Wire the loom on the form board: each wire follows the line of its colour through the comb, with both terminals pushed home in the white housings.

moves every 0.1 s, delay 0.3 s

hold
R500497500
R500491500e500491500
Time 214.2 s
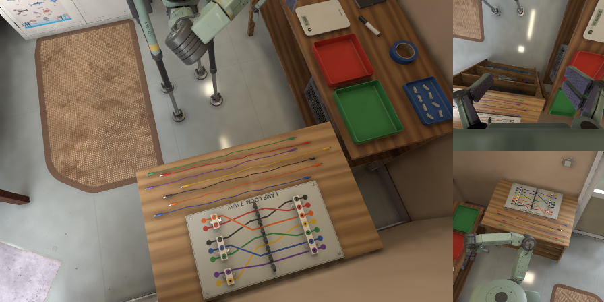C571 R537686436500600500590500543120e471659384

R500486500e500484500
R500486500e500484499
R500492500e500491499
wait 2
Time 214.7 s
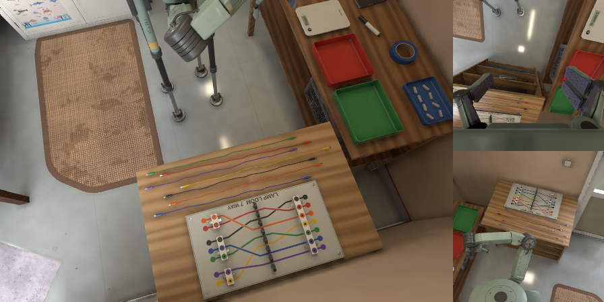C571 R537681436500600500590500543120e471655385

hold
R500499500
hold
B503501498
B512505495
B525510489
B537515484
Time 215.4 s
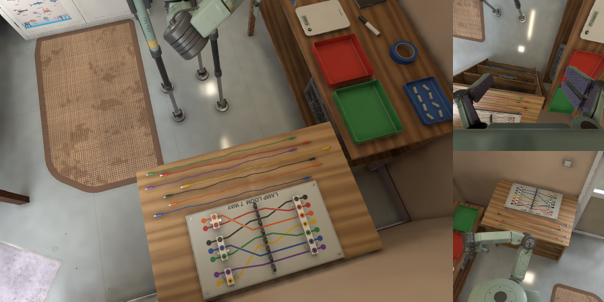C571 R537680436500600500590500543120e471653384

B546519480
B552521477
B558522474
B559522474
B557522475
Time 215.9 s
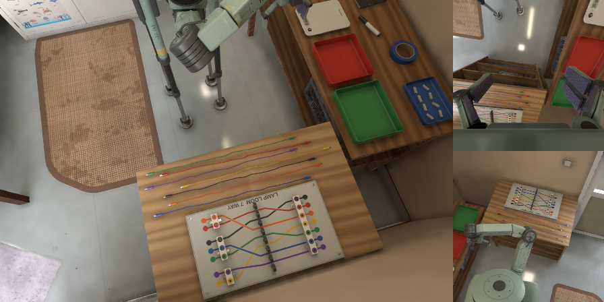C571 R545680420500600500592500539120e477653372

B552521477
B545518480
B536514484
B525510488
B514506493
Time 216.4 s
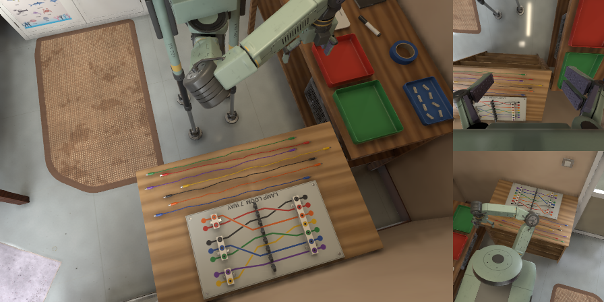C571 R560680386500600500595500530120e487653345

hold
hold
hold
hold
hold
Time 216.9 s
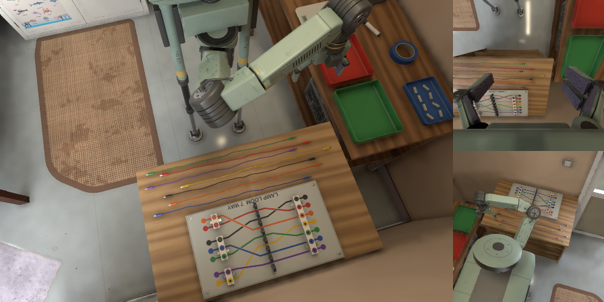C571 R564680373500600500597500526120e490653334

hold
R500506494500506500460
R501512487500512500460
R502517481500516500460
R502519479500518500460
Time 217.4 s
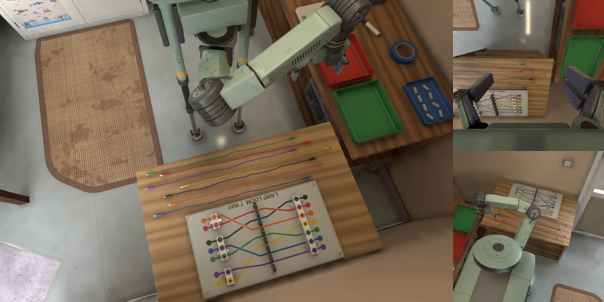C571 R564680373500600500597500525120e489653334

R502520479500519500460
R502520480500518500460
R502520478500519500460e491507497
R502520478500519500460e496516491
R502519479499518499460e496516492
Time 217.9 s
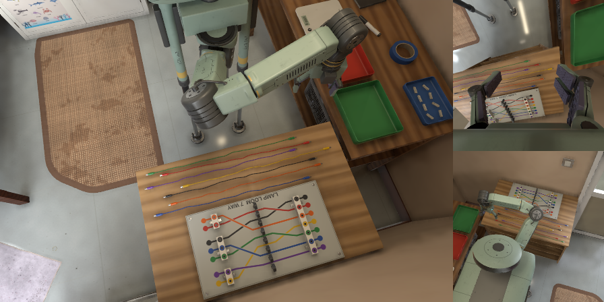C571 R565689364500600500600500497093e485655334

R502520479499518499466
R502520478500519500500
R502519479500519500500
R502520479500519500500
R502520479500519500500
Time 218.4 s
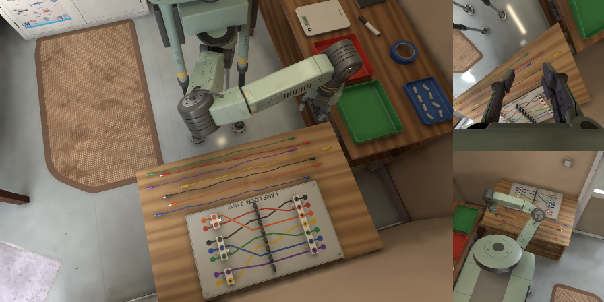C571 R566701351500600500591500460043e481661331

R502519479499518500500e497508496
R502519479499518500500e499517492
R502520479500519499500e499518492
R502520479500519499500e498511496
R502520478499519500500
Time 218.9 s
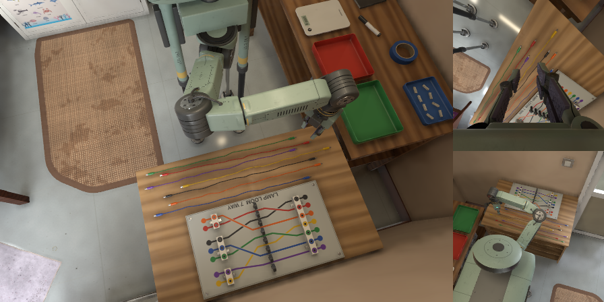C571 R567712339500600500572500430032e479666329

R502520478499518500500
R502521477500518500500
R503523474500518500500
R503526470500514500500
R504528466499510499500
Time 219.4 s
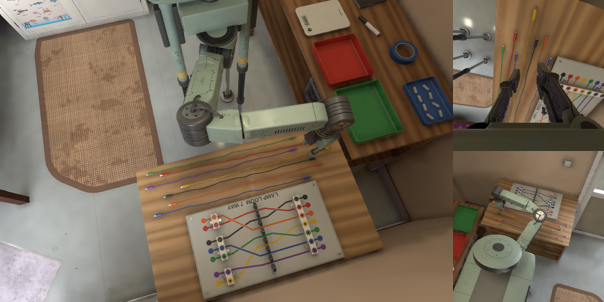C571 R568722329500600500546500411032e479670327

R503524471499505499500
R502516479
R501507489
R500502497
hold
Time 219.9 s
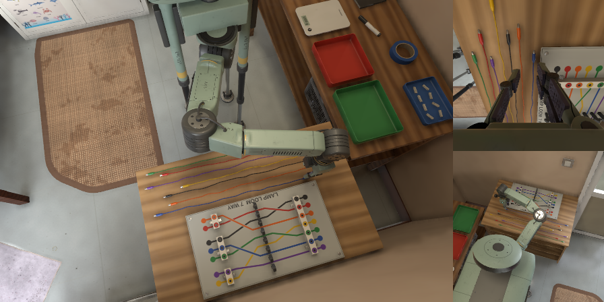C571 R570736312500600500524500403032e481677324

hold
hold
hold
R502507501500500500468
R505516503
R507523504
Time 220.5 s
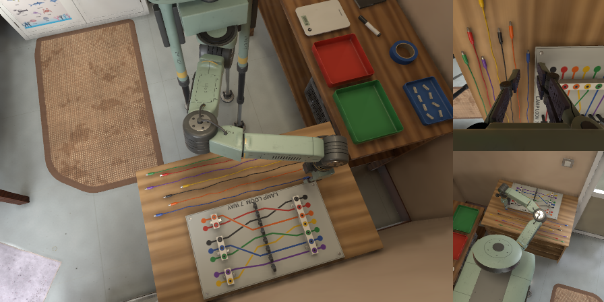C571 R570737310500600500524500403032e481677324

R507524505
R505522504500501500500
R503517503
R502514502
R501511500
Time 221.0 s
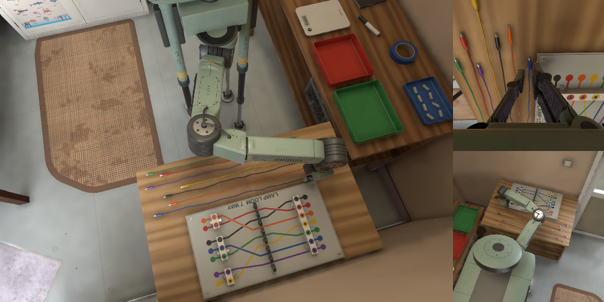C571 R573747312500600500524500403006e483682323

R500507500
R500505500
R499502502
R498502505
R498502506
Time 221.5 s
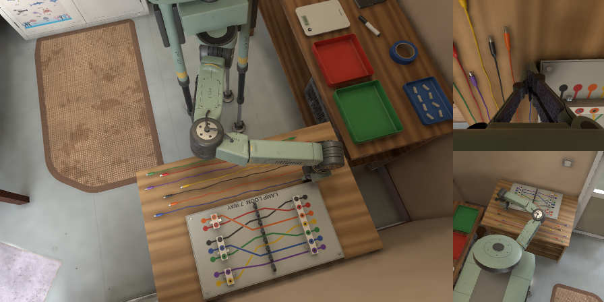C571 R574753312500600500524500403000e484685322

R498502506
hold
R500501501
R500497500
R499494499500500500532
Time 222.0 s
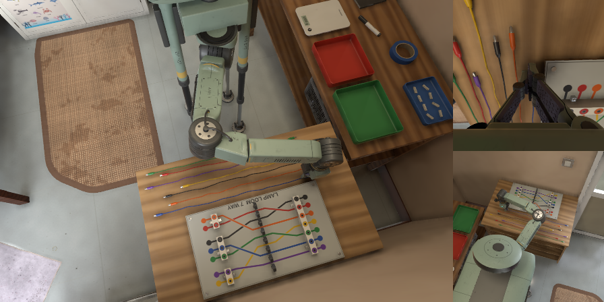C571 R573753315500600500524500403000e483684323

R497493496
R494495492
R493496490
R493497491
R496498495
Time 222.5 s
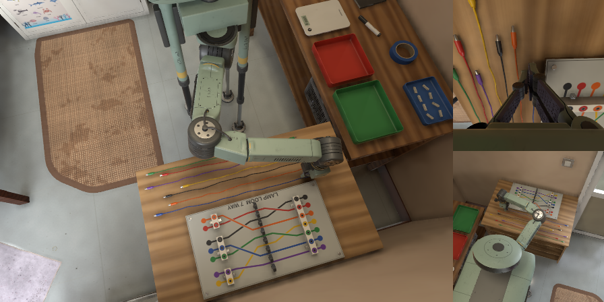C571 R573752314500600500524500403002e482683323

hold
hold
hold
hold
hold
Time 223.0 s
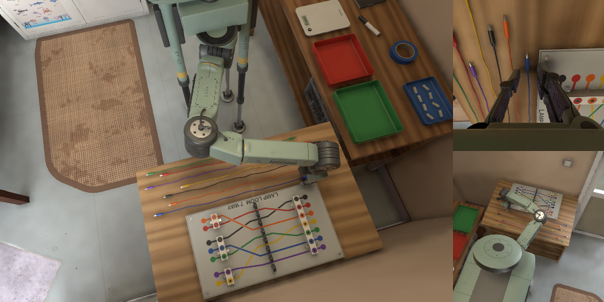C571 R570750311500600500523500403032e480683323

hold
hold
hold
hold
R500500500500500500482
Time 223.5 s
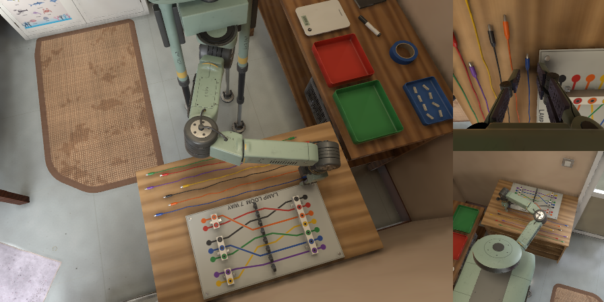C571 R570750311500600500524500403032e480683323

hold
hold
hold
hold
hold
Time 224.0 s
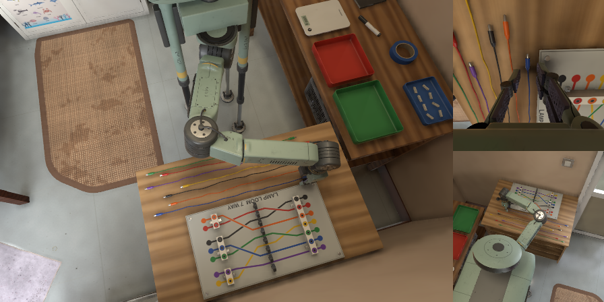C571 R570750311500600500524500403028e480683323

R500502500
R500506501
R500509502500499501500
R500511502
R500510501500500500500
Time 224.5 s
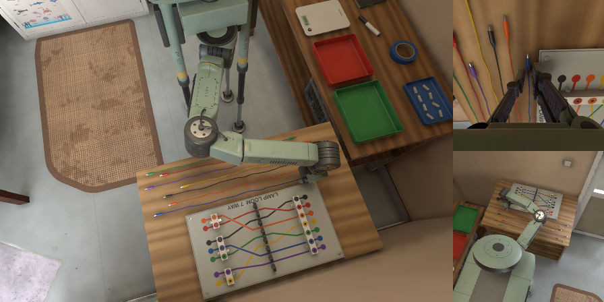C571 R570751311500600500523500403014e480684323

R500507500
hold
hold
R500501499500500500493
R500501499500500500493
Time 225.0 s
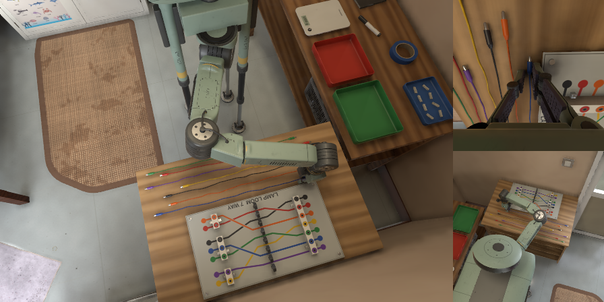C571 R570755312500600500524500403014e481685323

R500501499500500500493
R500501500500500500495
hold
hold
hold
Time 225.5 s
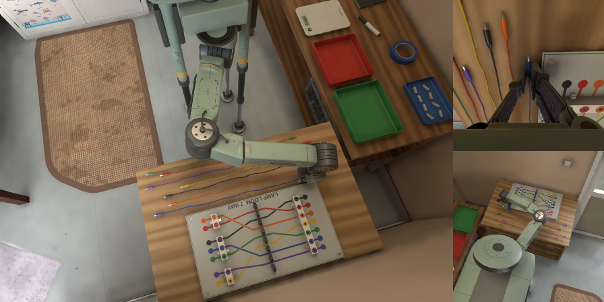C571 R570755311500600500524500403008e481685323

hold
R500490498
R500479496500500501500
R500473493498498505500
R501472490495495509500
R503474486493493512500
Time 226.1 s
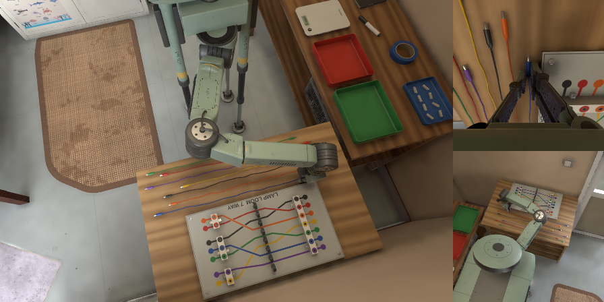C571 R570752311500600500524500403007e481683323

R503476482493493514500
R503481478492493515500
R503486473492492515500
R503490467492492515500
R502495464492492515500
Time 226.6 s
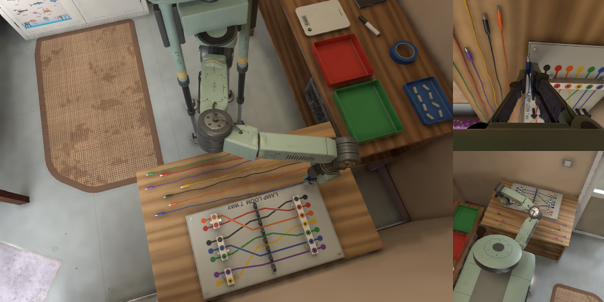C571 R571739305483598491533497406007e492674325

R502499460491492515500
R502500459491492515500
R502500459491492515500
R503500458491492515500
R502500459492492514500
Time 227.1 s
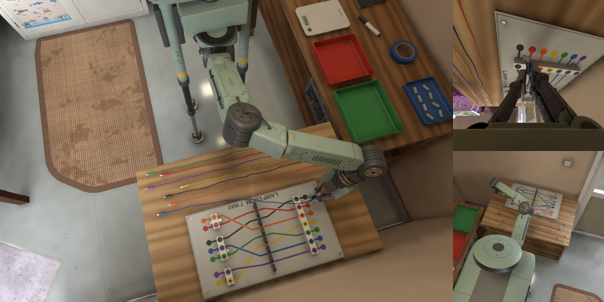C571 R572735287460588473548495412007e510672328

R502500458492491515500
R499503461492492513500
R496507464493493511500
R490512472495495507500
R487516482
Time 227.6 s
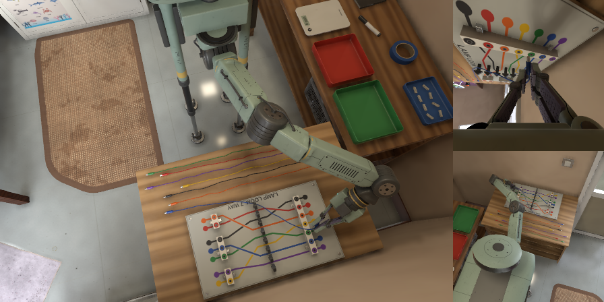C571 R573734263442567454562499421007e530681332

R489513491
R496507497
hold
hold
hold
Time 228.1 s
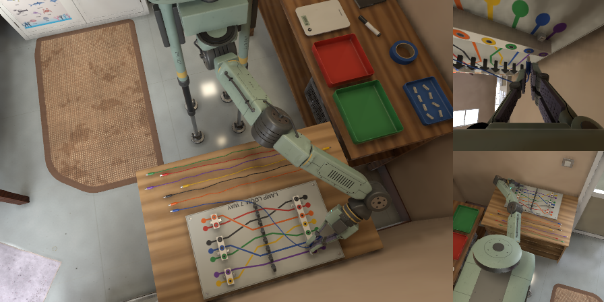C571 R568740252439559447566500425007e530686331

hold
hold
hold
hold
hold
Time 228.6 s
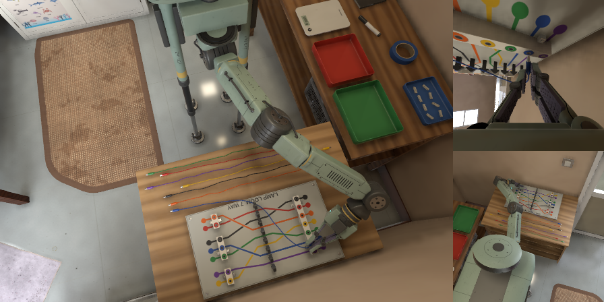C571 R568740252439559447566500425007e530686331

R500502499
R500504499
R500505499
R500504500
R500503500
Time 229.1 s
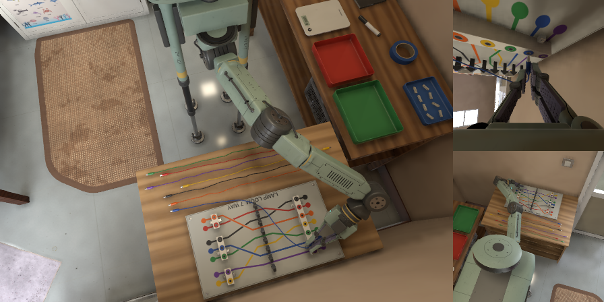C571 R568740252439559447566500425007e530686331

hold
hold
hold
R501502501
R502504502
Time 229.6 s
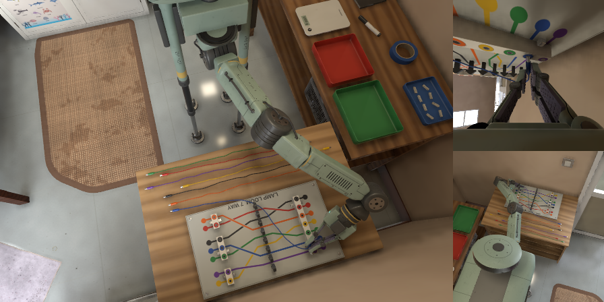C571 R568742252439559447566500425007e531687331

R502504502
R503504502
hold
R502504502501500500500
hold
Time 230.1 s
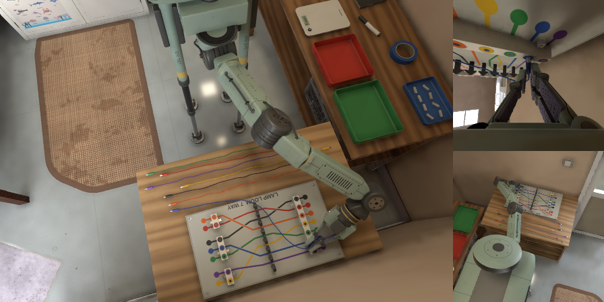C571 R568742252439558446566500425007e531687331

hold
R505503503
R507501504
R508500505
R507500505
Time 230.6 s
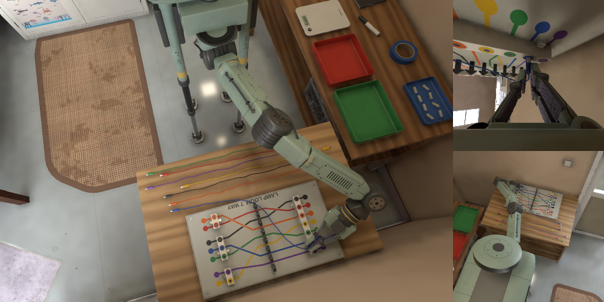C571 R568742252438558447565500424007e531687331

R506501505
R505501505
hold
R502501502
R501501501
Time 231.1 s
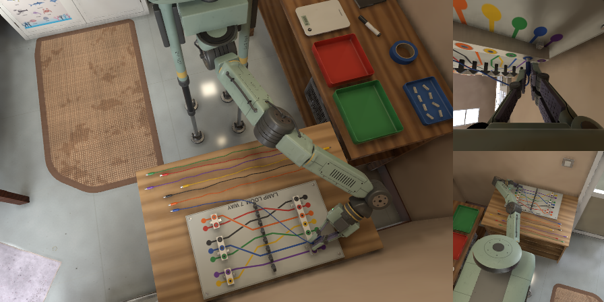C571 R571742254439558447566500425008e533687332

R500500500
R499502500
R499504500
hold
hold
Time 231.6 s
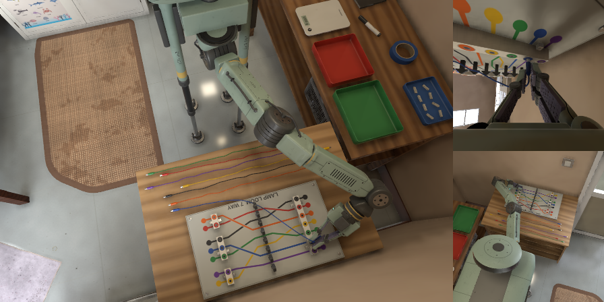C571 R571742254439558447566500425008e533687332

hold
hold
hold
R500504500
R500506500
